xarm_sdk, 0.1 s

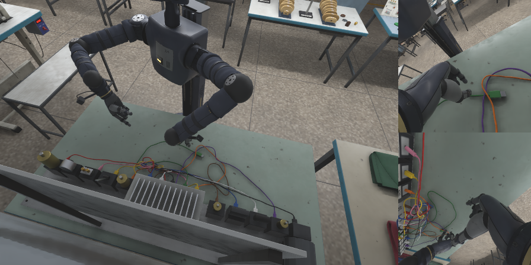R 450 93 150, -24 91 -34, 9 -33 -94, 71, tips 15 -12 123, 15 104 124, 6 43 74, -10 41 66, -22 40 59. L 300 342 41, -9 14 -99, 85 52 0, 8, tips 15 -30 125, 16 -63 125, 6 -44 74, -10 -40 66, -21 -39 60. Base. Camera 684 677 862, -46 -34 -82, -65 76 5
right.set_servo_cartesian([449.9, 93.3, 149.6, -110.0, 0.1, 14.7])
right.set_gripper_position(625)
right.move_thumb(15.3, -11.7, 123.2)
right.move_index(15.5, 104.4, 124.2)
right.move_middle(6.0, 43.3, 74.3)
right.move_ring(-10.1, 40.5, 65.8)
right.move_little(-21.7, 39.6, 59.4)
left.set_servo_cartesian([300.4, 342.3, 41.4, -180.0, -9.7, 121.4])
left.set_gripper_position(72)
left.move_thumb(15.1, -30.3, 124.8)
left.move_index(15.7, -63.1, 125.2)
left.move_middle(6.5, -43.9, 74.2)
left.move_ring(-9.9, -40.2, 66.2)
left.move_little(-21.2, -38.8, 59.7)
base.move(0.0, 0.0, 0.0)

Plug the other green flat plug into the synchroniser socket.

right.set_servo_cartesian([450.0, 93.5, 149.4, -110.1, 0.1, 14.7])
right.set_gripper_position(628)
right.move_thumb(15.4, -11.8, 123.2)
right.move_index(15.6, 105.7, 124.3)
right.move_middle(5.9, 43.5, 73.9)
right.move_ring(-10.0, 40.5, 65.9)
right.move_little(-21.6, 39.6, 59.5)
left.set_servo_cartesian([282.8, 362.5, 37.2, -180.0, -9.7, 123.4])
left.move_thumb(15.2, -30.4, 124.8)
left.move_middle(6.4, -43.9, 74.4)
left.move_ring(-10.0, -40.6, 66.0)
left.move_little(-21.4, -39.5, 59.2)
